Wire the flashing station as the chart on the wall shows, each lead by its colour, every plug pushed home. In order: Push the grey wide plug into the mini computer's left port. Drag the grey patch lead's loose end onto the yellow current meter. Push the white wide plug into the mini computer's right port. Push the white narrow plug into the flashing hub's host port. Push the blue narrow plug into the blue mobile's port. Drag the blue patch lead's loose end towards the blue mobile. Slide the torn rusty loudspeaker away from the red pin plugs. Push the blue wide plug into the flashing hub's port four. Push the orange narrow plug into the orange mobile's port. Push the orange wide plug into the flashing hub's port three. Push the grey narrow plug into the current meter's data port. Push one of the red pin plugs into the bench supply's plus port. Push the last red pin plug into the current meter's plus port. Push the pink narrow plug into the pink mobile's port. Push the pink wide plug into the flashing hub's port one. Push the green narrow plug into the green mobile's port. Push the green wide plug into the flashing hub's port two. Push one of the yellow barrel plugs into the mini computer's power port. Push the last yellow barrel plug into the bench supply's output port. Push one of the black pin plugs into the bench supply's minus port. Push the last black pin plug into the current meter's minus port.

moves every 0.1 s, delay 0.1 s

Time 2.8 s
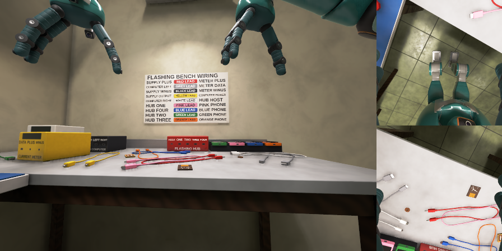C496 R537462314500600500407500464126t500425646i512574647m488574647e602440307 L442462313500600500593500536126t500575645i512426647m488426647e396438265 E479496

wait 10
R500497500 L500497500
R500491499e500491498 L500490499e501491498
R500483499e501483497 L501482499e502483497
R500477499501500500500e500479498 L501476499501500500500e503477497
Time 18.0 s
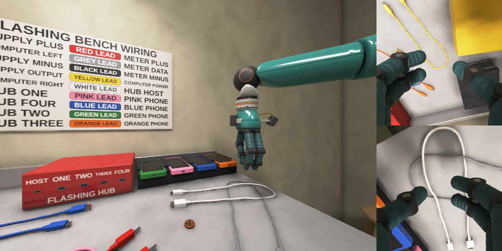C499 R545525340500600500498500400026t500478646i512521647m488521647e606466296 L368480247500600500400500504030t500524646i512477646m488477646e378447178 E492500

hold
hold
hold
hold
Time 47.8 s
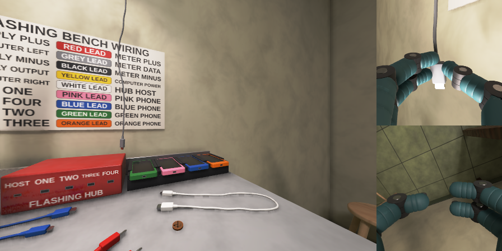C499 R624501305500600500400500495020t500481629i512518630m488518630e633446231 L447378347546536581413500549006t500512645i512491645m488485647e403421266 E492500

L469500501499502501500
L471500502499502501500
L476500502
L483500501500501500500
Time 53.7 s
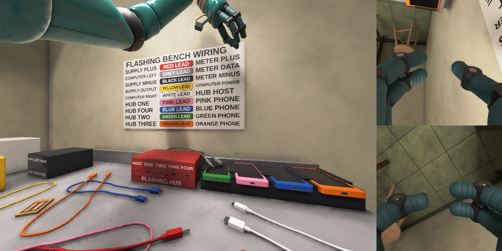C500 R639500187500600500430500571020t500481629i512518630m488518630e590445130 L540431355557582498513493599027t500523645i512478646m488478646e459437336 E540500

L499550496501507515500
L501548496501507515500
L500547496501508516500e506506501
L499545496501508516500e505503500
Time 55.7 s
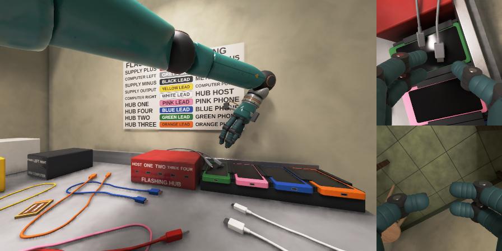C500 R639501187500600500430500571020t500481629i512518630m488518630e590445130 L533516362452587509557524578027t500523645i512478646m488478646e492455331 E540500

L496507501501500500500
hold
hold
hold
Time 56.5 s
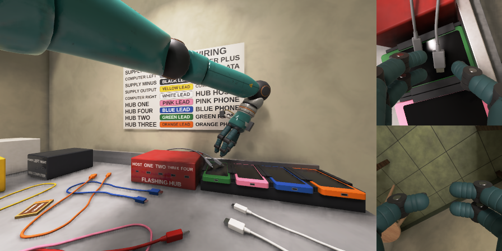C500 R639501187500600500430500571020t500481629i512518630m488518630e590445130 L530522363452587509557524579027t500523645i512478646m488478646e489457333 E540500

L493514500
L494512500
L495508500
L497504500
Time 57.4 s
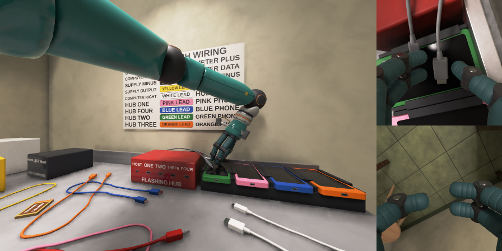C500 R639501187500600500430500571020t500481629i512518630m488518630e590445130 L527528363451587508556524579027t500523645i512478646m488478646e487460335 E540500

L498502503
L498502503
hold
hold
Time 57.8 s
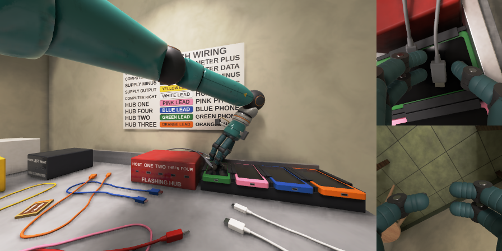C500 R639501187500600500430500571020t500481629i512518630m488518630e590445130 L526529364451587508556524579027t500523645i512478646m488478646e487460335 E540500

hold
Lt500495500i500504500m500504500
hold
Lm500504500
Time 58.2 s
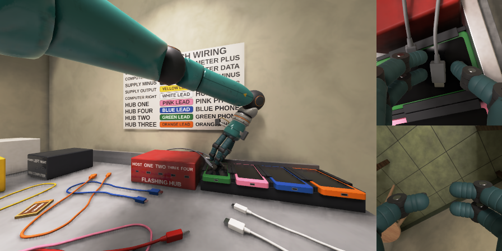C500 R639501187500600500430500571020t500481629i512518630m488518630e590445130 L526529364451587508556524579024t500521645i512480646m488480646e486460335 E540500

Lt500495500i500504500m500504500
Lt500495500i500504500m500504500
Li500504500m500504500
Lt500495500i500504500m500504500
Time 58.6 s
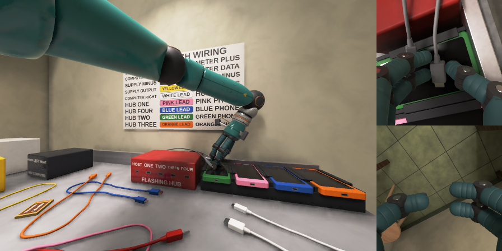C500 R639501187500600500430500571020t500481629i512518630m488518630e590445130 L526529364451587508556524579014t500515645i512484646m488484646e486460335 E540500

Lt500501500i500504500m500499500
Li500504501
Lt500497499i500501500m500502499
Lt500489496i500504498m500507498
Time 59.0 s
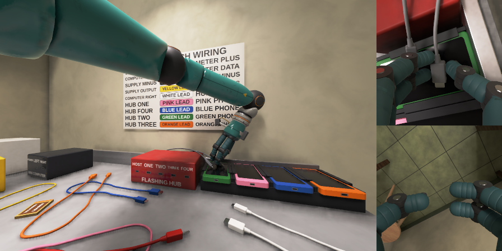C500 R639501187500600500430500571020t500481629i512518630m488518630e590445130 L526529364451587508556524579013t500516646i512487647m488484647e486460335 E540500

Lt500488496i500506497m500509498
Lt500488495m500509497
Lt500488495i500508497m500510497
hold
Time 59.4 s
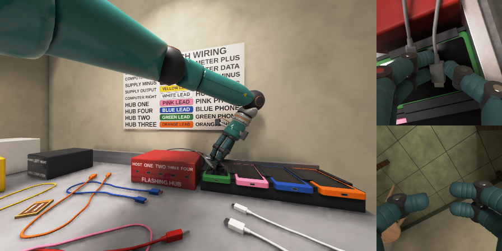C500 R639501187500600500430500571020t500481629i512518630m488518630e590445130 L526529364451587508556524579010t500513645i512487647m488484647e486460335 E540500

Lt500488495
Li500509496m500511496
Lt500487494
hold
Lm500512496
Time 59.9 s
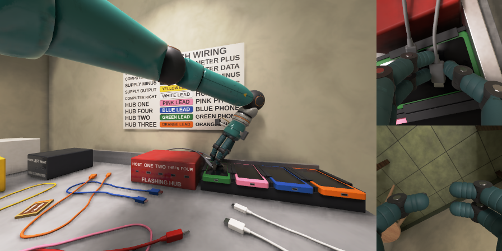C500 R639501187500600500430500571020t500481629i512518630m488518630e590445130 L526529364451587508556524579009t500512645i512487646m488484647e486460335 E540500

Li500509496
Lt500486494i500510496
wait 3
Lt500485493m500513495
Li500511496
hold
L501499499t500484493m500514495
L502497499
L504493499500499500500
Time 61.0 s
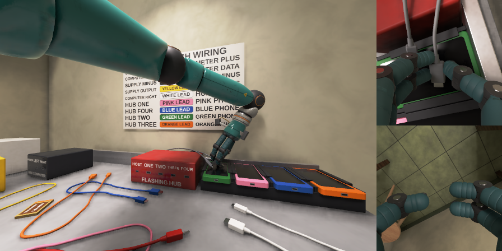C500 R639501187500600500430500571020t500481629i512518630m488518630e590445130 L526529363451587508556524579009t500512645i512487646m488484647e487460335 E540500

L505488499
L503483498500499498500
L498479497500497495500
L492475497500495491500
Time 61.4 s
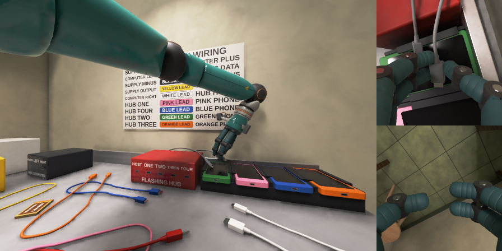C500 R639501187500600500430500571020t500481629i512518630m488518630e590445130 L528523363453588507555523580009t500512645i512487646m488484647e487458335 E540500

L487472497500493488500
L483470495500491485500
L481469494500491484500e449476505
L480469494500491484500
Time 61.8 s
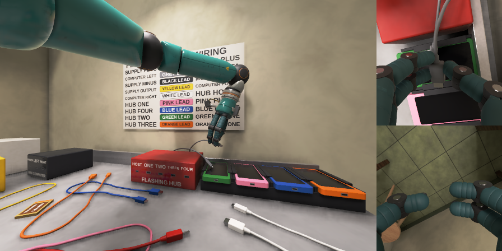C500 R639501187500600500430500571020t500481629i512518630m488518630e590445130 L522511361470595503549512586009t500512645i512487646m488484647e471449338 E540500

L480469495500490484500
L477470496500490486500
L472473497499489488500
L468477497500488490500
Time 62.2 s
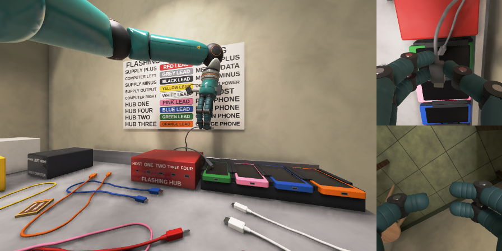C500 R639500187500600500430500571020t500481629i512518630m488518630e590445130 L513497359492600501537502593009t500512645i512487646m488484647e448441338 E540500

L462483497500486493500
L459487498500484496500
L459490499500483497500
L459490499500483498500
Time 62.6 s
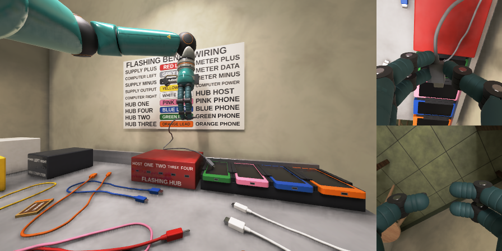C500 R639500187500600500430500571020t500481629i512518630m488518630e590445130 L497490358503600501516498599009t500512645i512487646m488484647e427441334 E540500

L456490499499483498500
L455490498499483499500
L455491498500483499500
L456492497500484498500
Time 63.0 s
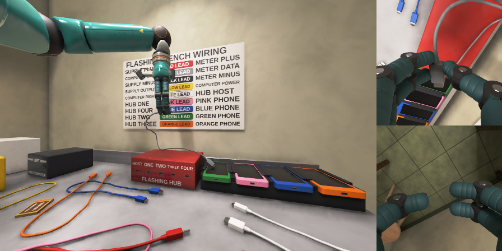C500 R639500187500600500430500571020t500481629i512518630m488518630e590445130 L475485357506600502486498599009t500512645i512487646m488484647e406446325 E540500

L455492497500484498500
L455493497500483499500
L455494498500483499500e475517480
L455496499499484499500
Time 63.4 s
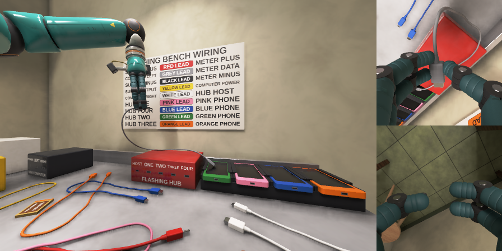C500 R639500187500600500430500571020t500481629i512518630m488518630e590445130 L458482356508600504465499593009t500512645i512487646m488484647e396451318 E540500

L455498498499485499500
L455501497498486499500
L456504497498487499500e480503472
L456506498497488500500e482494468
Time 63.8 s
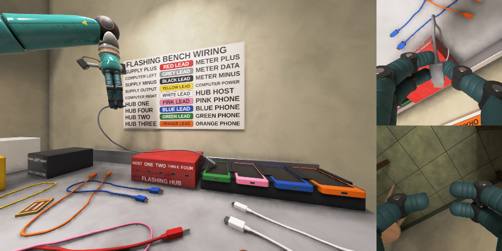C500 R639500187500600500430500571020t500481629i512518630m488518630e590445130 L438482355510599504445502583009t500511645i512487646m488484647e386458308 E540500

L456507500497488500500e486489469
L458509501497488500500e490489472
L458509501498488500500e491492475
L457510499498488500500e493494477
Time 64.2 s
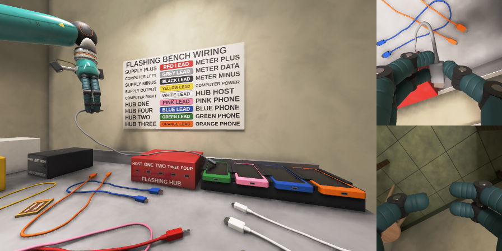C500 R639500187500600500430500571020t500481629i512518630m488518630e590445130 L419485355509600501430506571009t500511645i512487646m488484647e379454295 E540500

L456509499498488500500e495492478
L456508499497489500500e497495483
L457507499497489500500e497499489
L457509499498489500500e497501491
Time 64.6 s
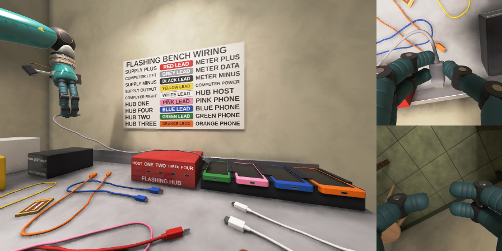C500 R639500187500600500430500571020t500481629i512518630m488518630e590445130 L400489354510599499419509558009t500511645i512487646m488484647e377451286 E540500

L458513500498490500500e497502493
L460518499498492500500e498502495
L463523499499495500500e500496494
L465526499500497500500e500497496
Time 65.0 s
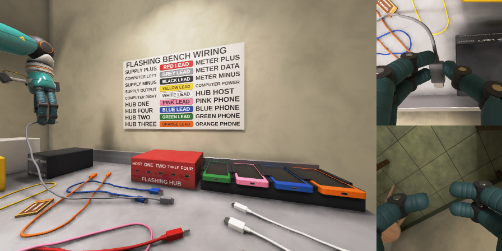C500 R639500187500600500430500571020t500481629i512518630m488518630e590445130 L382496354511599497412511546009t500511645i512487646m488484647e375453283 E540500

L465528500
L468527501
L471525502
L478519502500500501500
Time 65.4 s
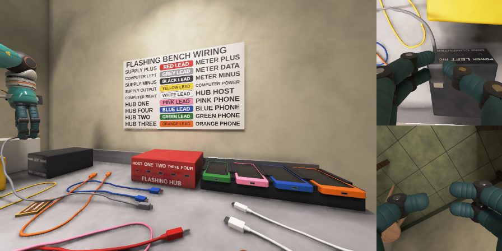C500 R639500187500600500430500571020t500481629i512518630m488518630e590445130 L367508354512599498411512544009t500511645i512487646m488484647e375453282 E540500

L487513502
L493507501
hold
L500501500
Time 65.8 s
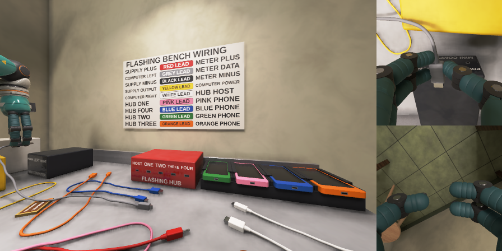C500 R639500187500600500430500571020t500481629i512518630m488518630e590445130 L362513355511599497411511544009t500511645i512487646m488484647e376455285 E540500

hold
L500500500
E505500
E517500
E526500
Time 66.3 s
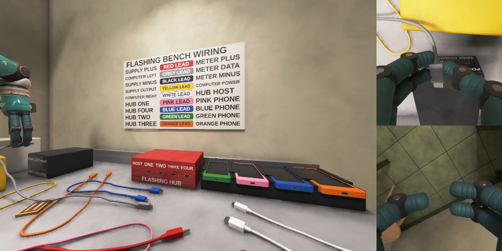C500 R639500187500600500430500571020t500481629i512518630m488518630e590445130 L362513355511599498411511544009t500511645i512487646m488484647e376455285 E540500

E523500
hold
hold
hold
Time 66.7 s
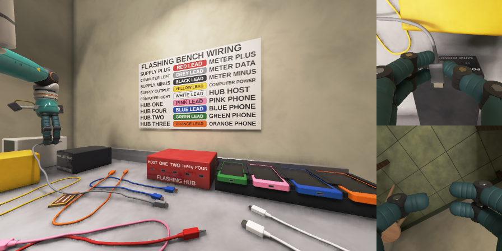C500 R639497173500600500436500577020t500481629i512518630m488518630e585443121 L376510364511599497415511551009t500511645i512487646m488484647e384452293 E545500

hold
hold
hold
L500504500
L501510501
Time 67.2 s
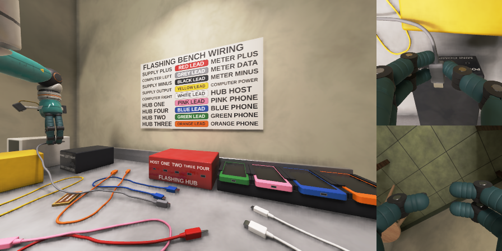C500 R637502171500600500437500578020t500481629i512518630m488518630e583448120 L377515366511599496416511552009t500511645i512487646m488484647e384457294 E546500

L501517501e499508502
L501521501499501499500e499510503
L500523500
L500523500
